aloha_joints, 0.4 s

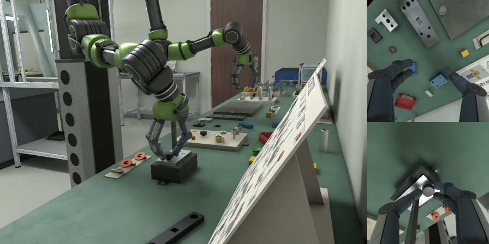R joints 20 23 62 38 -85 98, 577 -331 71, -12 1 -99, -48 -88 5, 21, tips 0 -20 144, 12 20 146, -12 18 145. L joints 10 2 105 -30 -80 -131, 501 348 165, 0 0 -100, 50 87 0, 60, tips 0 39 146, 12 -38 146, -12 -38 146. Torso joints 817. Base. Camera 1011 -900 313, -55 81 -23, 83 56 -3
[0.170, 0.033, 1.836, -0.529, -1.401, -2.295, 0.48, 0.000, 0.039, 0.146, 0.012, -0.038, 0.146, -0.012, -0.038, 0.146, 0.343, 0.396, 1.080, 0.658, -1.482, 1.703, 0.17, 0.000, -0.020, 0.144, 0.012, 0.020, 0.146, -0.012, 0.018, 0.145, 0.817, 0.000, 0.000, 0.000]

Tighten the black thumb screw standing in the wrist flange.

[0.170, 0.033, 1.836, -0.529, -1.401, -2.295, 0.47, 0.000, 0.039, 0.145, 0.012, -0.038, 0.146, -0.012, -0.038, 0.146, 0.340, 0.396, 1.080, 0.650, -1.466, 1.718, 0.00, 0.000, -0.009, 0.140, 0.012, 0.010, 0.143, -0.012, 0.008, 0.143, 0.817, 0.000, 0.000, 0.000]
